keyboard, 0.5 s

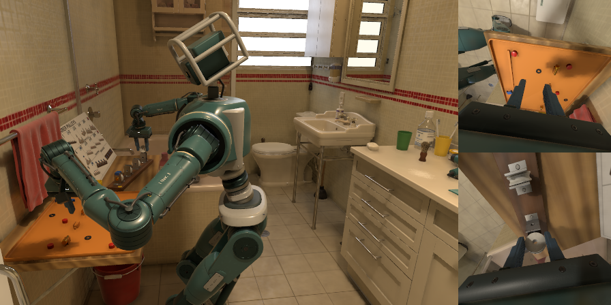R -454 496 1625, 2 98 19, -99 0 12, 39. L -431 444 838, -1 93 36, -100 0 -4, 36. Base. Camera 590, 0 30 95, 100 -2 0

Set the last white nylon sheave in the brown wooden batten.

R> a2 f10 s6 i13 l1 x5
